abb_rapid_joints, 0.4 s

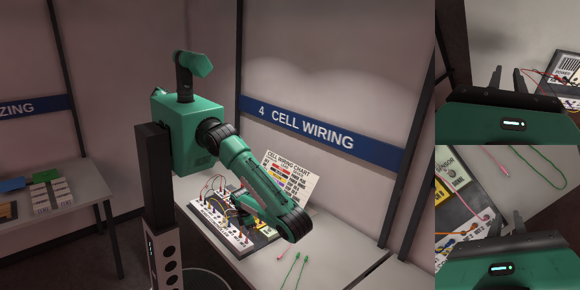R joints 13 64 -85 138 6 -89 106, 208 -307 139, 18 -26 -95, -39 -90 18, 27. L joints 75 75 -110 108 73 -58 39, 444 448 192, 0 0 -100, 0 -100 0, 27. Torso joints 879. Base. Camera -509 -1103 1089, 50 76 -42, 83 -55 -1
T_ROB_R: MoveAbsJ [13.4,64.0,-84.8,137.5,6.3,-89.1,106.0], vmax, fine, tool0;
T_ROB_R: g_MoveTo 26.6;
T_ROB_L: MoveAbsJ [74.5,74.8,-110.1,108.4,73.0,-58.5,39.2], vmax, fine, tool0;
T_ROB_L: g_MoveTo 26.7;
Set_torso [878.6];
Set_base [0.0,0.0,0.0];

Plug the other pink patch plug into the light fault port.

T_ROB_R: MoveAbsJ [24.3,71.3,-79.1,132.5,41.4,-85.5,81.3], vmax, fine, tool0;
T_ROB_L: MoveAbsJ [74.5,74.8,-110.1,108.5,73.0,-58.5,39.3], vmax, fine, tool0;
Set_base [-0.1,0.1,0.0];
